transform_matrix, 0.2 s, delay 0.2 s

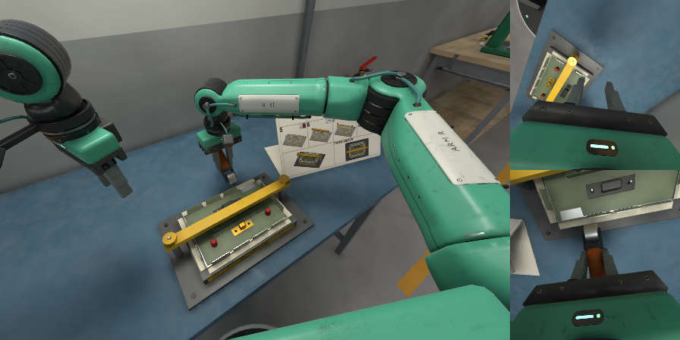R 596 1 969, -4 -1 -100, -40 92 0, 28. L 423 198 1111, 0 0 -100, 65 76 0, 41. Base. Head -10 45. Camera 136 -13 1397, 69 -12 -71, -17 -98 0
right matrix: -0.917 -0.398 -0.035 0.596 -0.398 0.917 -0.013 0.001 0.038 0.002 -0.999 0.969; gripper: 0.028
left matrix: -0.756 0.655 0.002 0.423 0.655 0.756 0.001 0.198 -0.001 0.002 -1.000 1.111; gripper: 0.041
base: 0.000 0.000 0.000
head: -0.176 0.786

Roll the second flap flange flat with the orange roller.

right matrix: -0.864 -0.399 -0.308 0.591 -0.373 0.917 -0.140 0.014 0.339 -0.006 -0.941 0.948; gripper: 0.000
left matrix: -0.756 0.655 0.002 0.422 0.655 0.756 0.000 0.197 -0.001 0.001 -1.000 1.111
head: -0.175 0.786
